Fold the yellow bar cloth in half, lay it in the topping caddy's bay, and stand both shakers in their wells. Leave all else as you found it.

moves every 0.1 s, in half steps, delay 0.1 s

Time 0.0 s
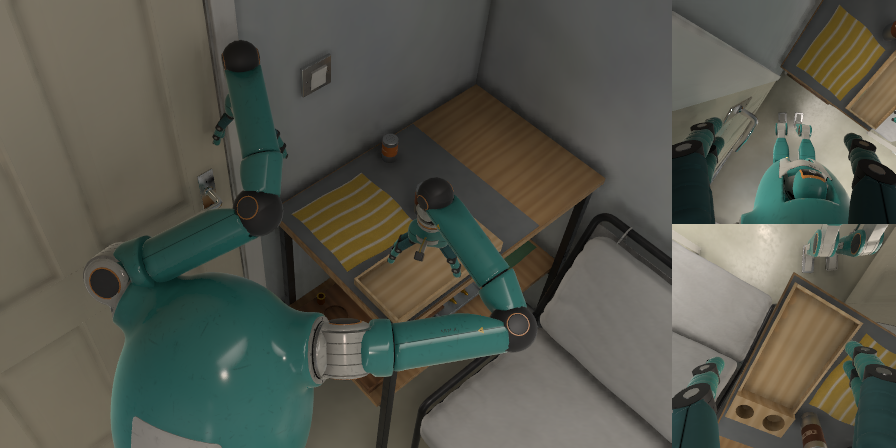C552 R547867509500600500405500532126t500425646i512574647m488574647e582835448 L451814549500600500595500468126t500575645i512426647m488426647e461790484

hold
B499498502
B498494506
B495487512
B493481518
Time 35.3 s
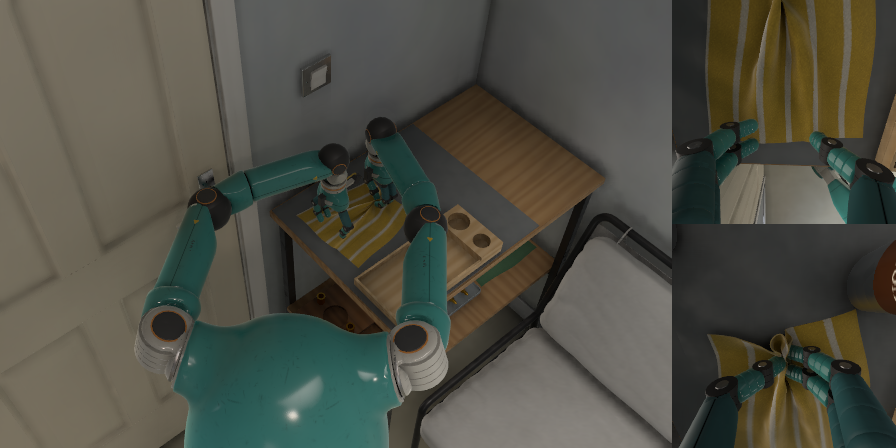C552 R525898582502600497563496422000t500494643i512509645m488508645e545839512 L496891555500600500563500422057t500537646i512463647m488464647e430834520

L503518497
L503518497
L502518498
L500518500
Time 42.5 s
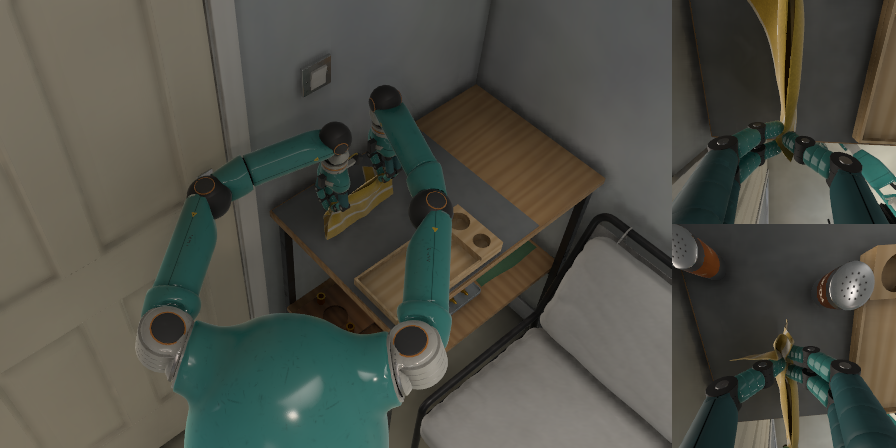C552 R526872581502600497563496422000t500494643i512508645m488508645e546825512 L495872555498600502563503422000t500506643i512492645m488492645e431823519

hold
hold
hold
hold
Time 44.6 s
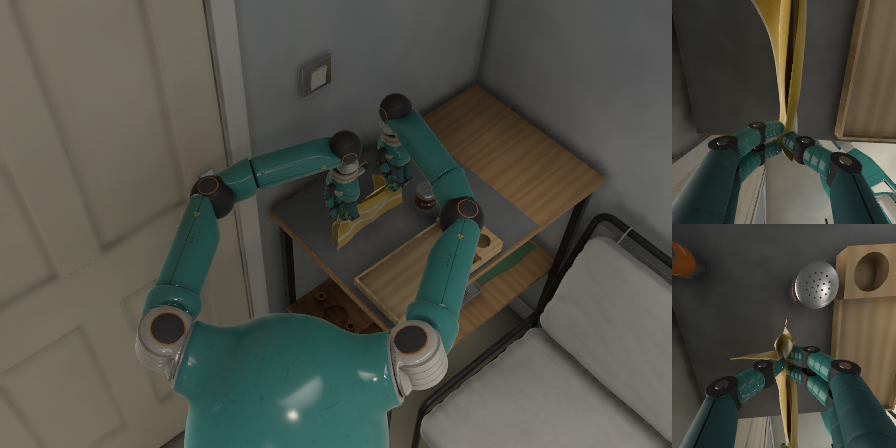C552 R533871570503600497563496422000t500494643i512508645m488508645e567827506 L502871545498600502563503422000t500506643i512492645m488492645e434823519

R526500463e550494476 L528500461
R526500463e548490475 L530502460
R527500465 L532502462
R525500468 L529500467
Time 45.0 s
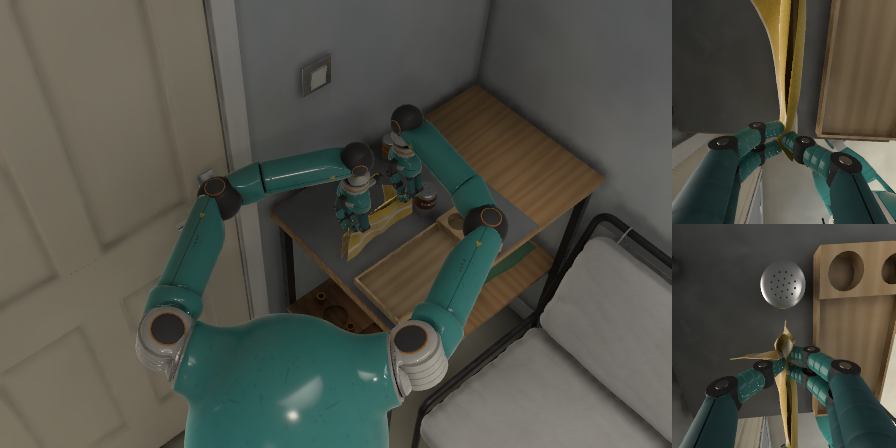C552 R539871562503600497563496422000t500494643i512508645m488508645e577826501 L509871537498600502563503422000t500506643i512492645m488492645e439822518

R526504469500500500500 L528504469
R527502473502500502500 L527504473502500502500
R525502476 L527504473503500503500
R525504476503500503500 L525504476505500503500
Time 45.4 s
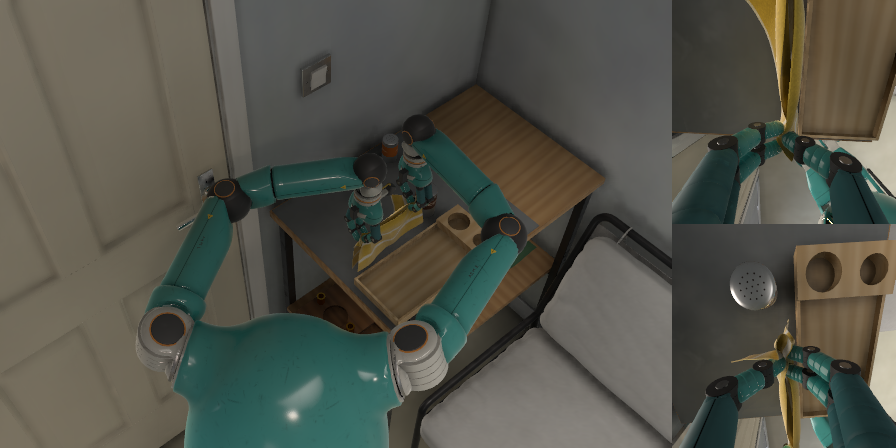C552 R544871557502600498563497422000t500494643i512508645m488508645e584827496 L514872531497600503563504422000t500506643i512492645m488492645e442822516

R523506476505500505500 L524506478505500503500
R522508479506500507500 L522504479505500505500
R520508481506500507500 L520504479508500506500
R520506479506500507500 L518506479508500506500
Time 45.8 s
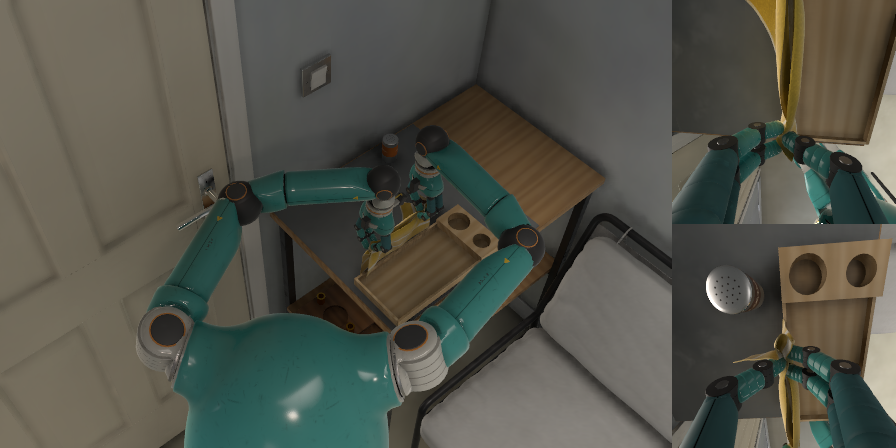C552 R549873551499600502563502422000t500494643i512508645m488508645e591827490 L519873526494600507562509422000t500506643i512492645m488492645e448822514

R520506479508500506500 L516506482508500506500
R520508481508500506500 L516508480508500506500
R518508481508500506500 L516510480508500506500
R516510482508500506500 L514510482508500506500
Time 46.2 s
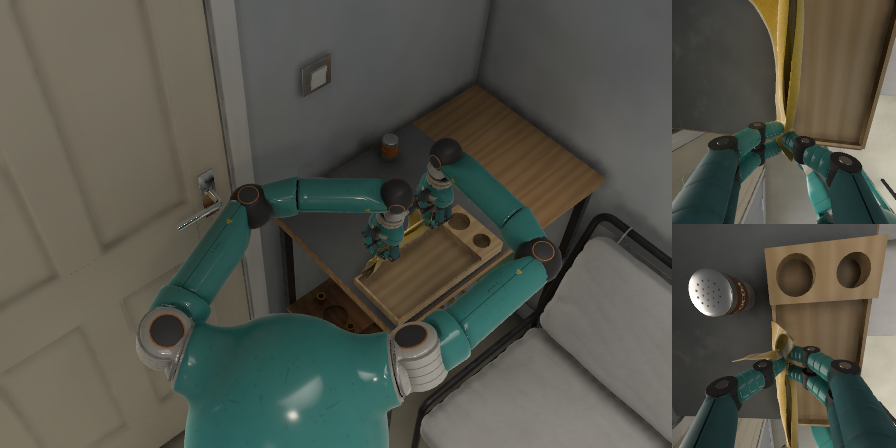C552 R554875547493599508563510423000t500494643i512508645m488508645e600827480 L523875521489598513562517423000t500506643i512492645m488492645e456821510

R514510482505500505500e523510468 L513508485507500505500
R513510485505500505500e518508473 L513508487505500505500
R509510488505500505500 L511508487505500505500
R510508490 L508506490505500503500
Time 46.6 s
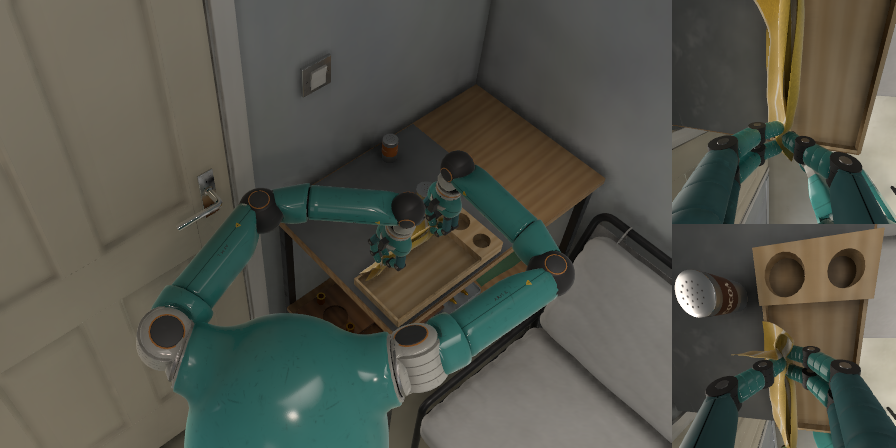C552 R556877543490599512562516423000t500494643i512508645m488508645e604829475 L526876518485597518561523424000t500506643i512492645m488492645e460821508

R508506492502500502500 L506506490502500502500
R505504497
hold
R500500500
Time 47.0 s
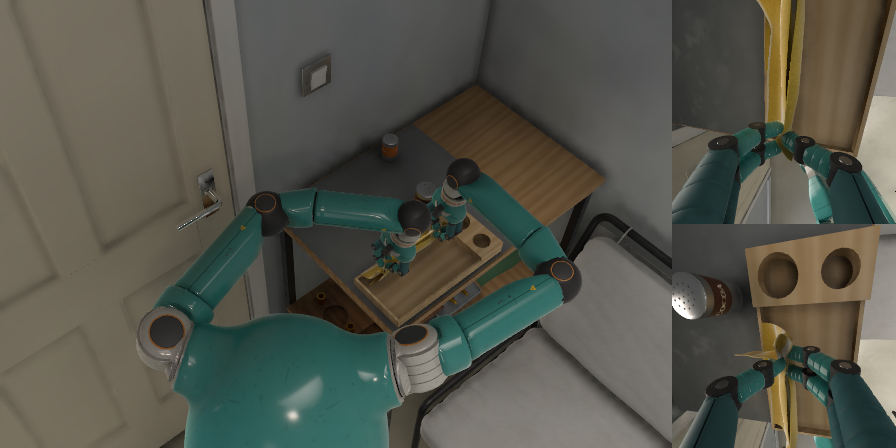C552 R558878542488598515562519424000t500494643i512508645m488508645e606828471 L527878516484597520561526425000t500506643i512492645m488492645e462821507

hold
hold
hold
hold
R503504497502500502500 L503502495502500502500
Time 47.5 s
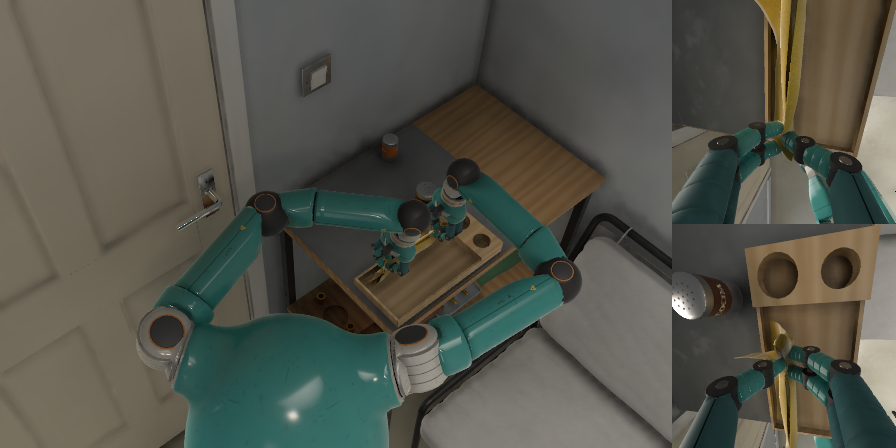C552 R558878542488598514562519424000t500494643i512508645m488508645e606828471 L527877516484597520561526425000t500506643i512492645m488492645e462821507

R506508492503500503500 L508506490503500503500
R509510488505500503500 L512510489505500503500
R511512487505500505500 L512512489507500505500
R513514485508500506500 L511514485508500506500
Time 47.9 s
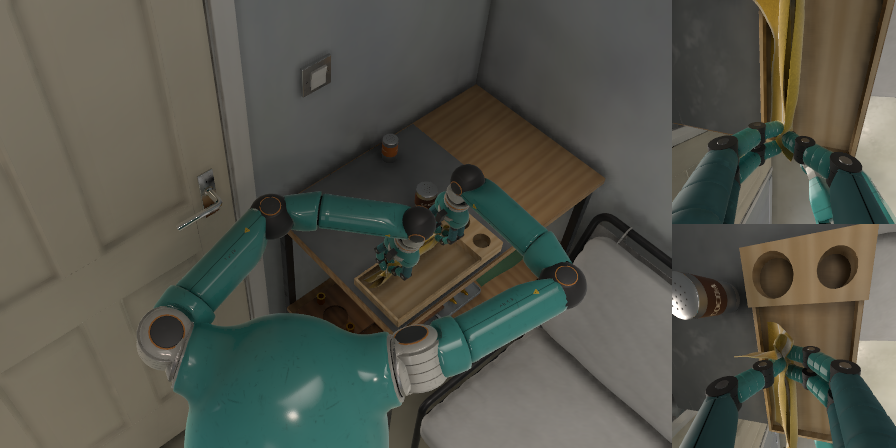C552 R560880540486597518561523424000t500494643i512508645m488508645e608827466 L529879514481595524560530426000t500506643i512492645m488492645e466821504

R515516484508500506500 L512516483508500506500
R512516483508500506500 L514518482508500506500
R511516483508500508500 L514520482508500506500
R511518483510500508500 L512518483510500506500e529498475
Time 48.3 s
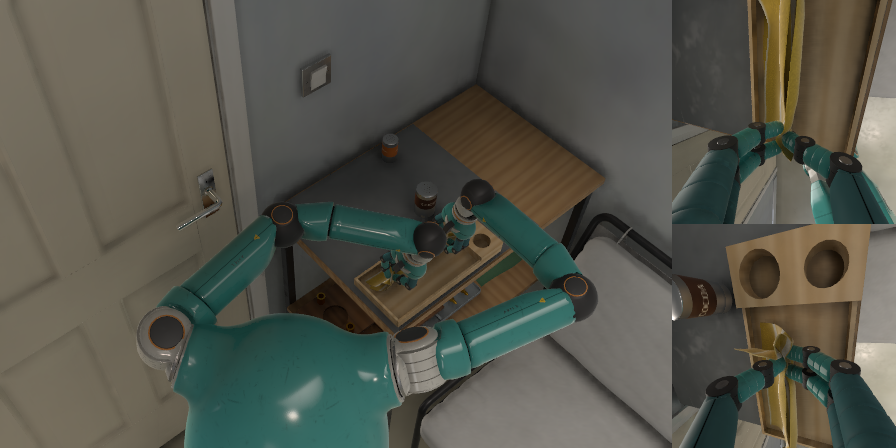C552 R562883536482596523560529426000t500494643i512508645m488508645e611826460 L532883511477593528558536427000t500506643i512492645m488492645e470822501

R511520485510500508500 L513518485510500506500e529494473
R513518487508500506500 L511518487508500508500
R511516487508500506500 L511518487508500508500
R510514490508500506500 L508516490510500506500
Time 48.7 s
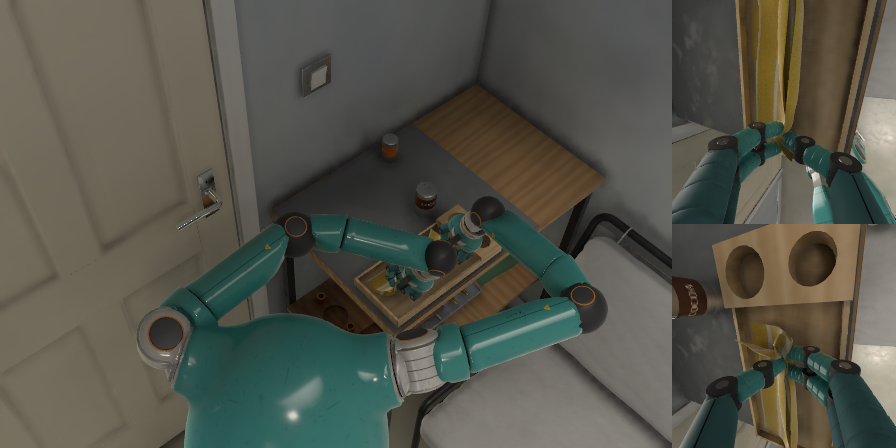C552 R564887533477593529558537428000t500494643i512508645m488508645e613823452 L534887508472590534556545430000t500506643i512492645m488492645e476823495

R510516490508500506500 L506516490507500505500
R508516492507500505500m500496499 L505516493505500505500
R506512492505500505500 L505514495505500505500
R505512493503500505500 L505510495505500503500
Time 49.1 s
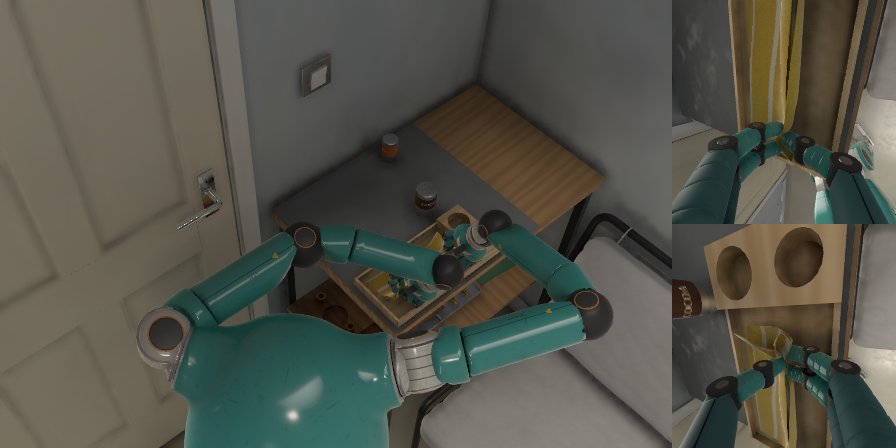C552 R566890531472590535556544430000t500494643i512508645m488508645e613819446 L535890506468586539554551433000t500506643i512492645m488492645e481826489

R503510495503500503500t500505498 L503506497
R502506498 L502504500502500502500
Ri500495499 L500502500
Rm500495498
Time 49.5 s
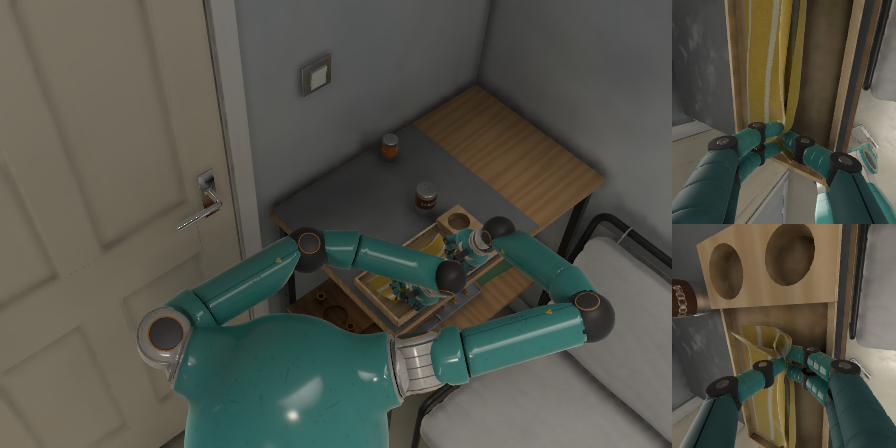C552 R567892531471589536556546431000t500494643i512508645m488508645e613818444 L536891506467585541554553434000t500506643i512492645m488492645e483827488

hold
Rt500506498i500495498
R500500500t500505498i500496498 L500502500m500504499
Rt500501500i500499500m500499500 L502502500t500500501i500501500m500501500
R502502498t500492502i500506501m500507501 L502502500t500509502i500494501m500494501
Rt500489502i500509501m500509501 L502500498t500511502i500492501m500492501
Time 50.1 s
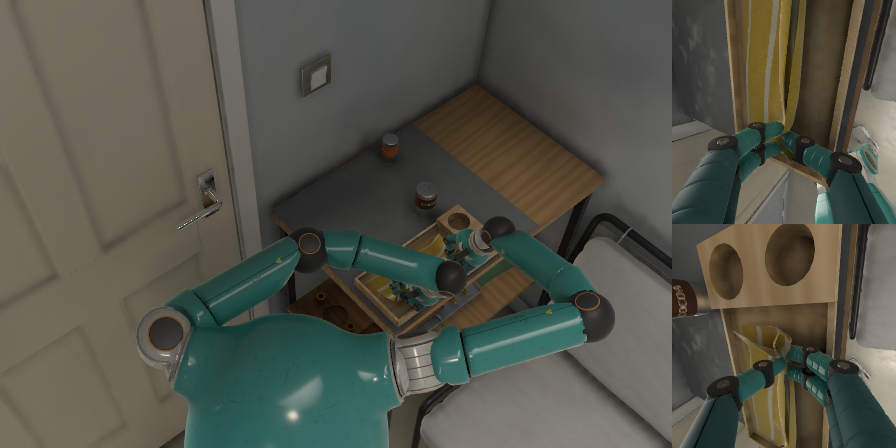C552 R567892531471589536556546431000t500493644i512508646m488508645e613818444 L536892506467585541554553434000t500507643i512492645m488492645e483827488

R502498500t500488502i500509501m500510501 Lt500512502i500490502m500490502
R500496500t500490501i500509501m500509501 L502498500t500509501i500491501m500491501
R500494500i500506500 L500496500t500507500i500493500m500493500
R498494500t500493500i500507500m500507500 L500494500t500507500i500493500m500493500
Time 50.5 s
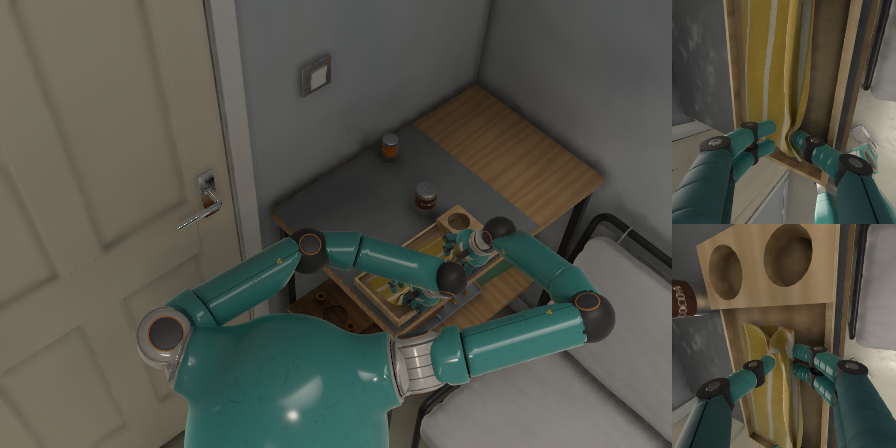C552 R567892530471589536556546431019t500481646i512517647m488517647e613818444 L536891505467585541554553434019t500519645i512483647m488482647e483827488

R498492500i500506500m500506500 L500492500t500506500i500494500m500494500
R500492502t500493500i500507500m500507500 L500494500t500506500i500493500m500494500
R502494502 L500494500
R502496500 L502494498i500497500m500497500
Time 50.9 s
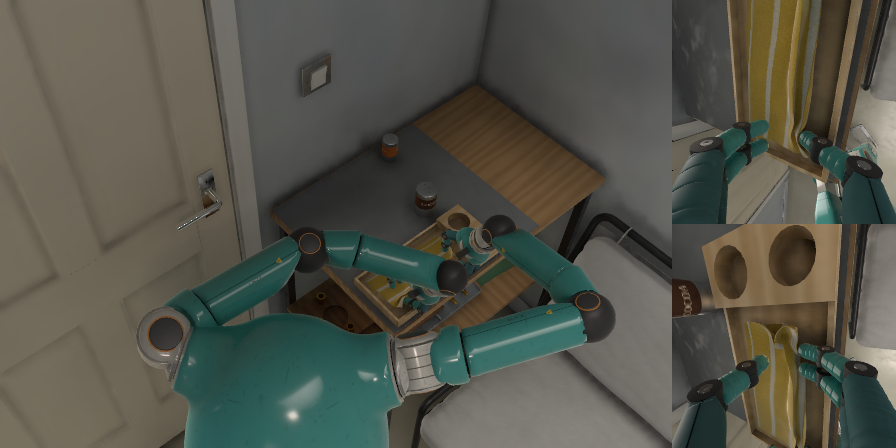C552 R567890531471589536556546431036t500473646i512526647m488526647e613818444 L536890505467585541554553434036t500527645i512474647m488474646e483826488

R503496497 L501496496
R505496495 L505498493
R506498490 L506498492
R508498488 L508496490
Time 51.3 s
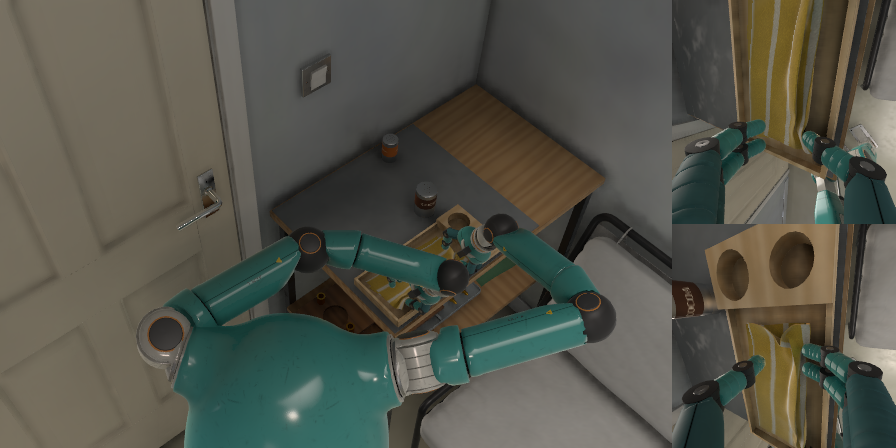C552 R568889530471589536556546431040t500471646i512528647m488528647e613817443 L537889504467585541554553434039t500529645i512472647m488472646e483825487

R508496488 L508494490e507486486
R508494490 L508494490e509482484
R506492490 L510494490
R508490488 L510492490
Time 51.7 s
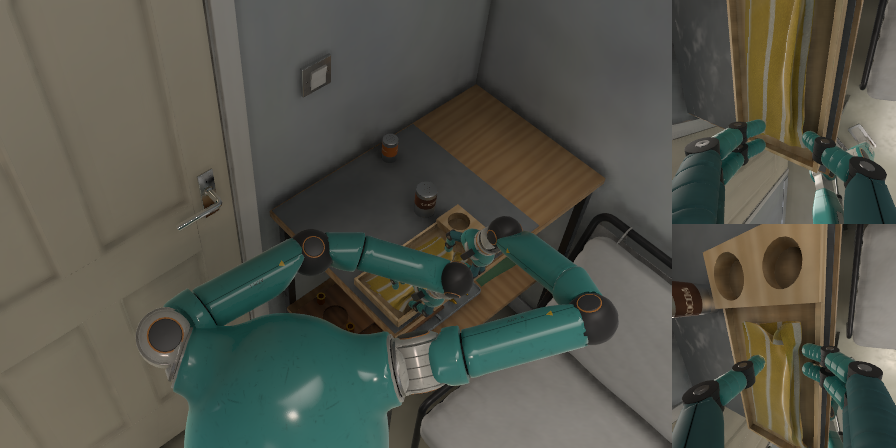C552 R569888527471589536556546431040t500471646i512528647m488528647e613813440 L539888502467585541554553434039t500529645i512472647m488472646e486823483

R510488490 L508490490
R510486491 L508486490
R509484494 L506484492
R507484496 L505484495
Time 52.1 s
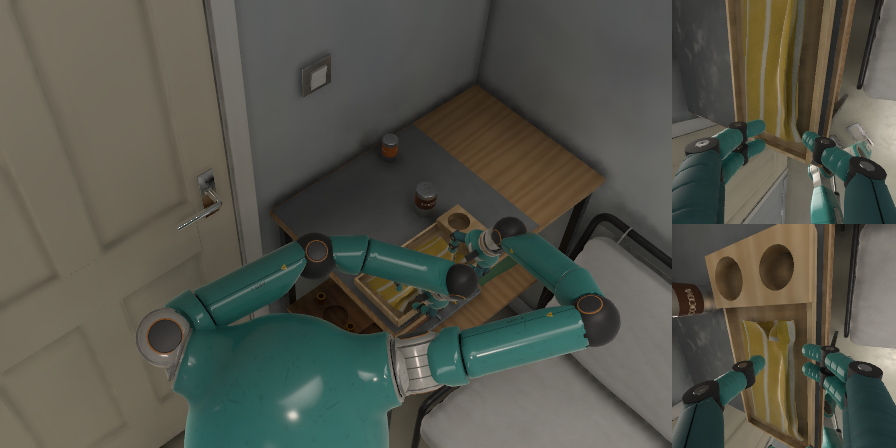C552 R571886525471589536556546431040t500471646i512528647m488528647e612810438 L540886500467585541554553434039t500529645i512472647m488472646e487823481

R503488497 L503488497
R502494498 L502494498
hold
hold
